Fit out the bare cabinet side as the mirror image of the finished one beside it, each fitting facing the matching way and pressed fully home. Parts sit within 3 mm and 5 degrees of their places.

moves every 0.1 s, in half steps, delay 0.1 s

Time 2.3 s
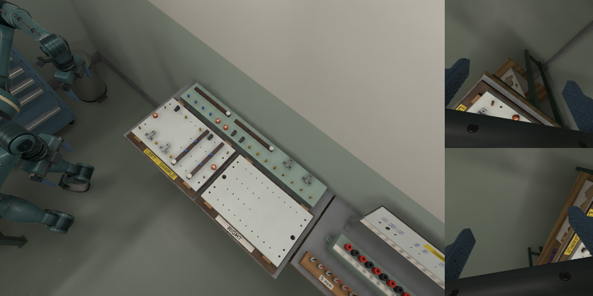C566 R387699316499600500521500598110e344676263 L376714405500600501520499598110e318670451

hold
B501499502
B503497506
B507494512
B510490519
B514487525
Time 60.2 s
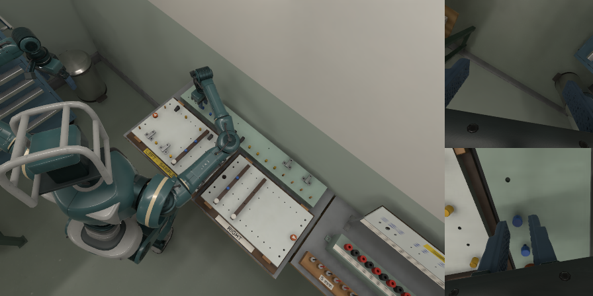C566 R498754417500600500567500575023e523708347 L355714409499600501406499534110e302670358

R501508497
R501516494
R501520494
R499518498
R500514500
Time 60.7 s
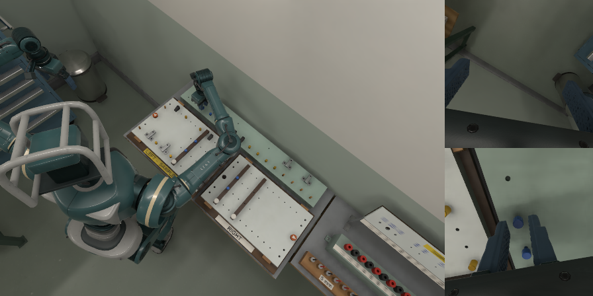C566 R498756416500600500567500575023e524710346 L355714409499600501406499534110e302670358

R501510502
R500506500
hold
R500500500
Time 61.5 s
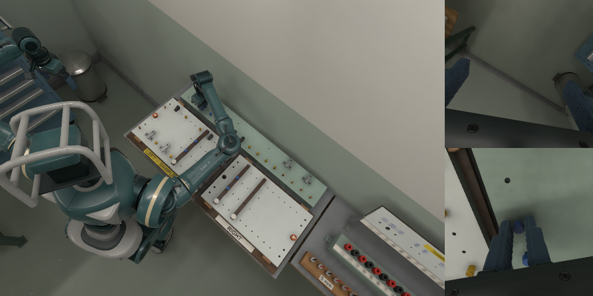C566 R498759416500600500567500575012e524711346 L355714409499600501406499534110e302670358

hold
hold
R500478500
R503456493
R518450466
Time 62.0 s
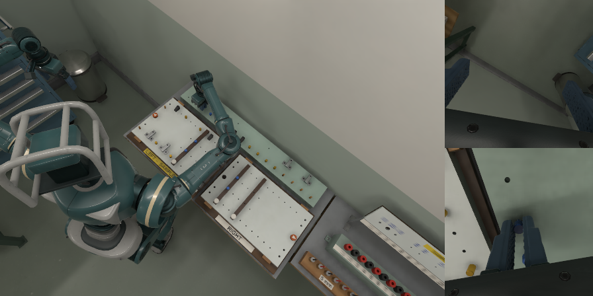C566 R498757416500600500567500575011e524710346 L355714409499600500406499534110e302670358

R538462435
R551478415
R552492406
R553500403
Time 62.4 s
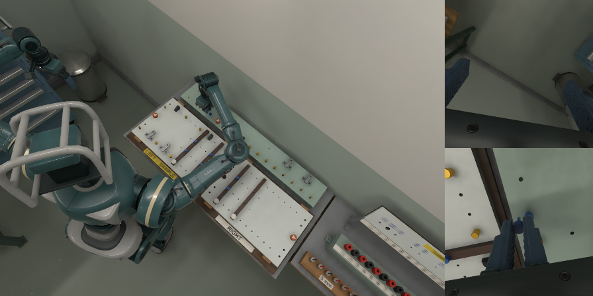C566 R505749404500600501567499575011e533707335 L355714409499600500406499534110e302670358

R553502401
R554502402
R554502402
R556502401
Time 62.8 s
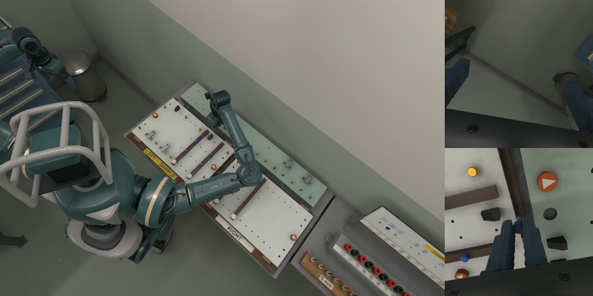C566 R517749383500600501567499575011e543709314 L355714409499600500406499534110e302670358

R554502402
R554500402
R554500402
R554500402
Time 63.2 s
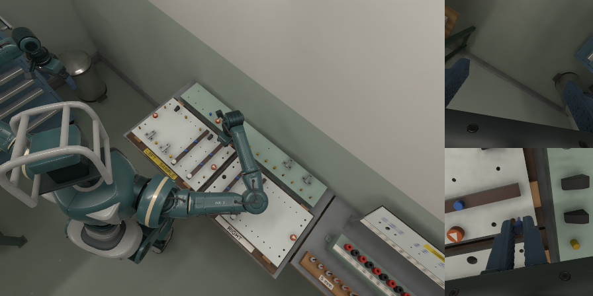C566 R529749362500600500567500575011e546710290 L355714409499600500406499534110e302670358

R554500402
R554502402
R554502402
R554500402
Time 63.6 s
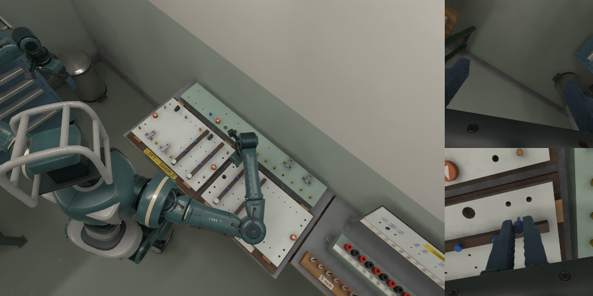C566 R540749341500600500566500575011e543711267 L355714409499600500406499534110e302670358

R554500405e463506421
R550502410e463508431
R545504421e464506444
R530512445e477500463
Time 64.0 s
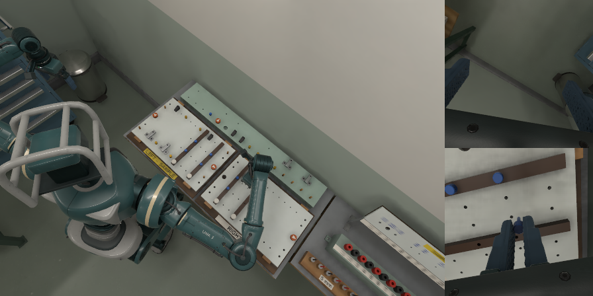C566 R552749320500600500566500575011e534712249 L355714409499600500406499534110e302670358

R516518470e485500479
R507512488e494500492
R502504496e499500498
Re501500502
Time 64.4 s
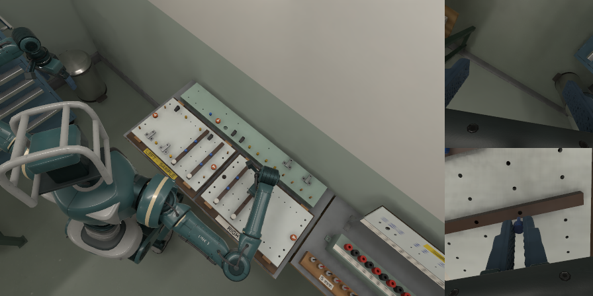C566 R556752312500600500567500575011e530712243 L355714409499600501406499534110e302670358

hold
R500502500
R501510502
R501518502
R501518502
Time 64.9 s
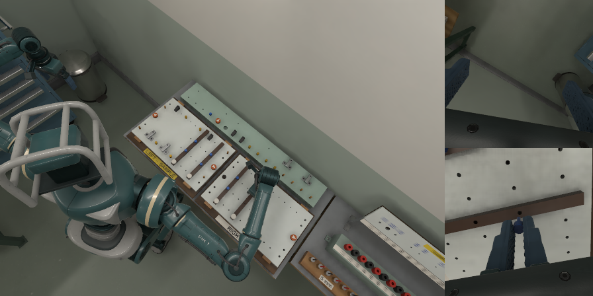C566 R557753312500600500567500575011e530712243 L355714409499600501406499534110e302670358

R500514500
R500512500
R500512500
R500516500
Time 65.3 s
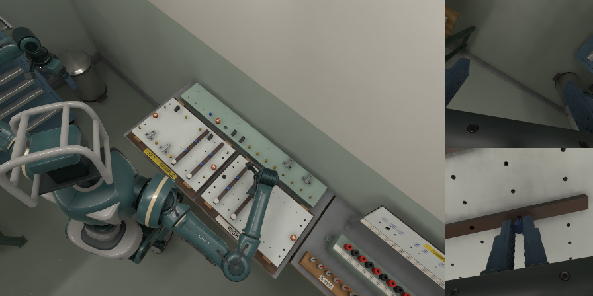C566 R557756312500600500566500575011e530712243 L355714409499600501406499534110e302670358

R500518500
R500516500
R500512500
R500510500
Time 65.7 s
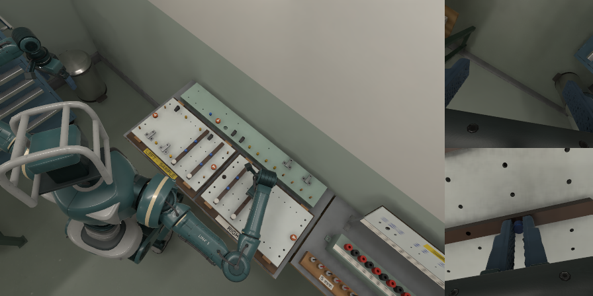C566 R557759312500600500566500575011e529711243 L355714409499600501406499534110e302670358

R500510500
R502510499
hold
hold
R500504500
